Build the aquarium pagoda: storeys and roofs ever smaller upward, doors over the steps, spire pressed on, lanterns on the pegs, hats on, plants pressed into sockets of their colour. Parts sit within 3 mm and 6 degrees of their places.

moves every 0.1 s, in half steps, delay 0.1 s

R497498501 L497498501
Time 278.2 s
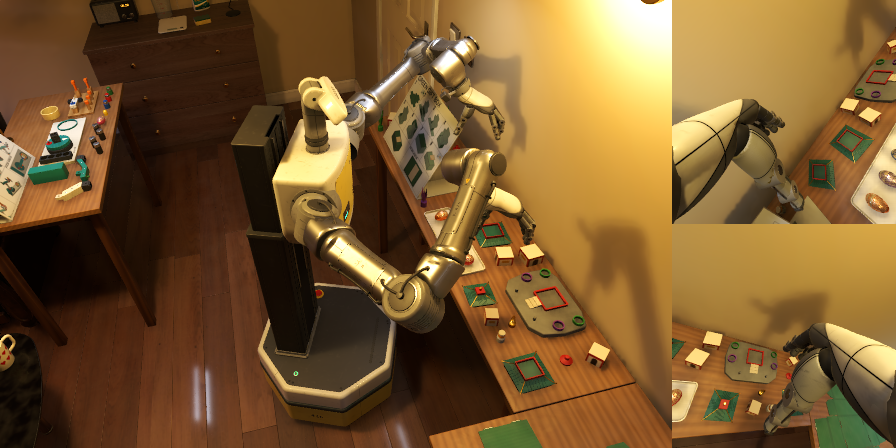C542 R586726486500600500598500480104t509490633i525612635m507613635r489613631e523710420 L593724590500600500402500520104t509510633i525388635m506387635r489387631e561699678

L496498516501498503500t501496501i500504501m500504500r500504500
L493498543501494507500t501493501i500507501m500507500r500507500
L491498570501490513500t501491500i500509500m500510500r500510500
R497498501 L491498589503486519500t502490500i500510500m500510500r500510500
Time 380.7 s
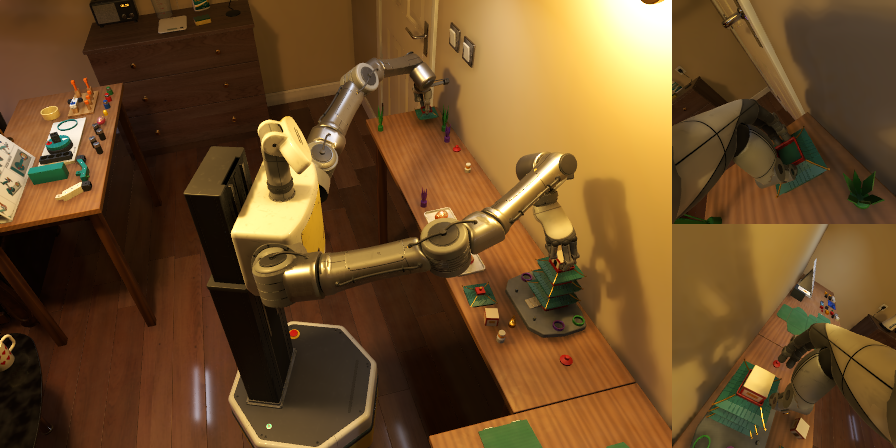C542 R622744478513599501520499402050t513518634i526584636m507584636r489544571e543701446 L574781730513599502506501400037t514476634i525423635m507423635r489454561e502704653

R426514448e476468416 L457442415497516501500t501483496
R431518452e476468432 L457440415497516501500t501483496
R435522453500500504500e474468442 L459438416497516501500t501483496
R439524455e472466452 L457438415497516503500t501483496
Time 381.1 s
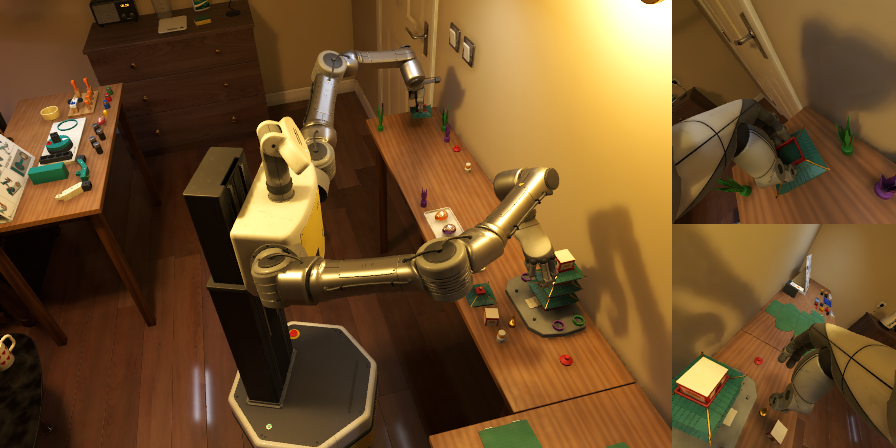C542 R607747467514599501520499402050t513518634i526584636m507584636r489544571e538693426 L566768712513599501495502400037t514475634i525423635m507423635r489454560e477696656

R442522457e472464458 L457440415497518503500t501483496e426506500
R442522457e474472459 L461442412497518501500t501483496e435508499
R443522459e477488456 L467444408497518501500t501483496e448504496
R444524457e478500454 L479450405497518501500t501483496e467502495
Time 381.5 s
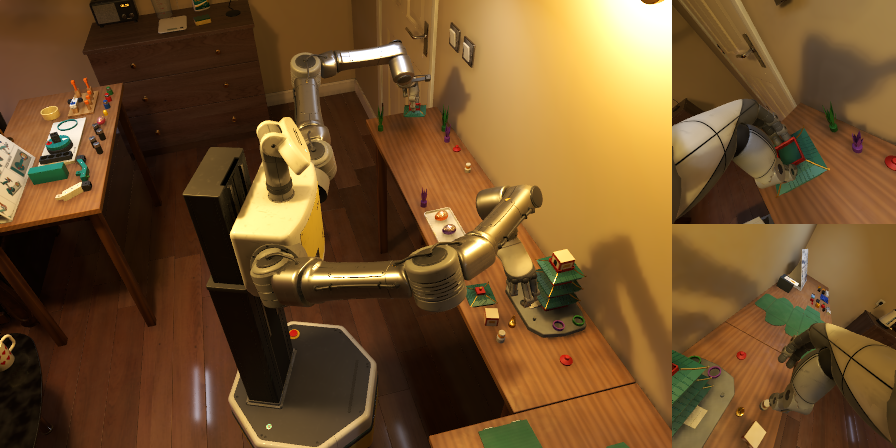C542 R594752458513599501520499402050t513518634i526584636m507584636r489544571e532686415 L557756693513599499482502402037t514475634i525423635m507423635r489454560e459697656

R444526457 L493460397497518503500t501483496e484500498
R443524459 L509470395497518503500t501483496e508500501
R443524459 L522480394499518502500t501483496
R445524460 L530488396499518502500t501483496
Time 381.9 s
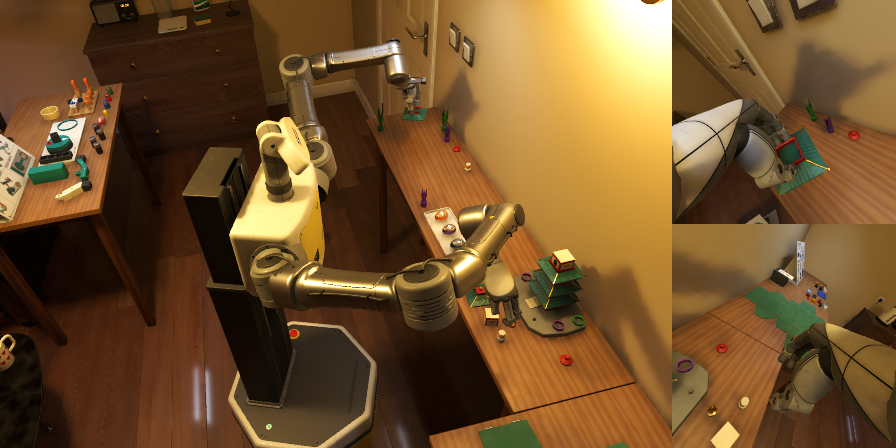C542 R582758449513599502520499402050t513518634i526584636m507584636r489544571e526686404 L556747672513599497469501405037t514475634i525423635m507423635r489454560e454697656

R446522458 L537492396497516501500t501483496
R447520461 L539492395497516501500t501483496
R453518467 L537494396499518502500t501483496
R468512478 L537492396499518502500t501483496
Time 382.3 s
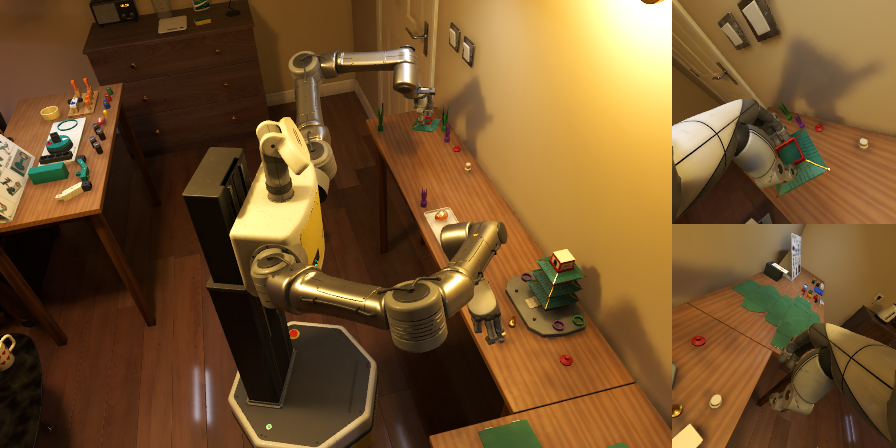C542 R571763441513599502520499402050t513518634i526584636m507584636r489544571e520687394 L564746650512599496458501409037t514475634i525423635m507423635r489454560e463695656

R485504489 L538492397497516501500t501484496m499509497
L538494399498516499500t501484496
L538494399500516500500t501483496
L536492398500516500500t501483496
